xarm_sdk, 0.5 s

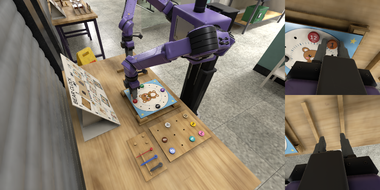R 458 -107 134, 0 0 -100, 17 -99 0, 40. L 515 178 52, 0 0 -100, 16 -99 0, 32. Base. Camera 636 738 646, -21 -65 -73, -95 32 -2
right.set_servo_cartesian([458.3, -107.3, 133.7, 180.0, -0.2, 9.5])
right.set_gripper_position(362)
left.set_servo_cartesian([515.1, 178.1, 51.6, 179.9, 0.1, 9.2])
left.set_gripper_position(287)
base.move(0.0, 0.0, 0.0)

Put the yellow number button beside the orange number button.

right.set_servo_cartesian([458.7, -107.2, 133.6, 180.0, -0.2, 9.5])
left.set_servo_cartesian([506.2, 187.8, 78.0, 179.9, 0.1, 9.7])
left.set_gripper_position(335)
base.move(0.2, -0.1, 0.0)
